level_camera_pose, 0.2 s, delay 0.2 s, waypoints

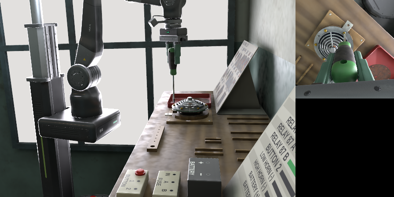R 93 152 1251, 0 100 0, -58 0 82, 31. Base. Camera 378, -1 23 97, 100 4 0
R523538563500600500442500582031 B500500500

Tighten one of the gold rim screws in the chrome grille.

R523538563500600500412500547021
